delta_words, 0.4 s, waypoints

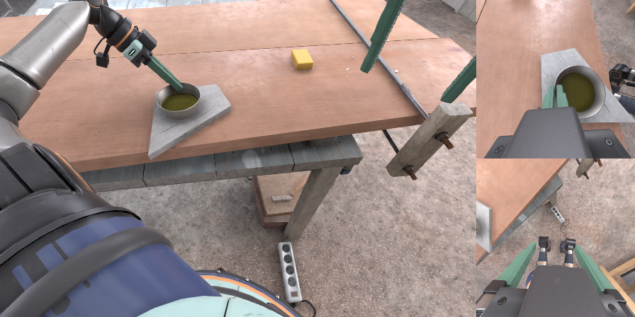R 197 164 241, 0 100 0, 79 0 -62, 80. L -156 382 517, 59 81 -1, 20 -16 -97, 5. Camera 533, 0 80 59, 100 0 0

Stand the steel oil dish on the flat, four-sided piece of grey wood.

R right 0 L down 2 close 5
